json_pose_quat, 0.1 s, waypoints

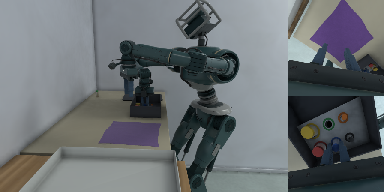R 361 -92 889, -9 -12 -99, -80 61 0, 17. L 560 159 1045, 0 0 -100, 0 -100 0, 45. Base. Camera 895 1083 1284, -39 -88 -25, -91 41 0
{"right": {"position": [0.361, -0.092, 0.889], "rotation": [0.069, 0.443, -0.893, 0.034], "gripper": 0.017}, "left": {"position": [0.560, 0.159, 1.045], "rotation": [0.001, 1.000, 0.000, 0.000], "gripper": 0.045}, "base": [0.000, 0.000, 0.000]}

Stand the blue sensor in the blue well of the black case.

{"right": {"position": [0.361, -0.092, 0.881], "gripper": 0.000}, "left": {"position": [0.561, 0.158, 1.045], "rotation": [0.000, 1.000, 0.000, 0.000]}, "base": [0.000, 0.001, 0.001]}
